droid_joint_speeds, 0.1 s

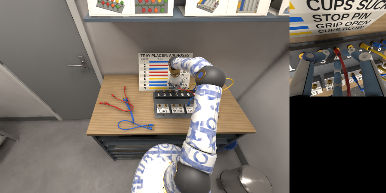R joints 21 53 32 73 -46 62 145, 648 -94 83, 7 -26 -96, -55 -81 18, 27, tips 0 -22 147, 18 11 146, -19 11 147. Torso joints 595. Base. Head 0 50. Camera 17 151 735, 64 0 -77, 0 -100 0

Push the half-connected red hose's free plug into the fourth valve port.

[0.04, -0.21, 0.05, 0.02, 0.11, 0.15, -0.10, 0.81, 0.000, 0.000, 0.000, 0.000, 0.000, 0.000, 0.000, 0.000, 0.000, 0.000, 0.000, 0.000, 0.00, 0.00, 0.00]
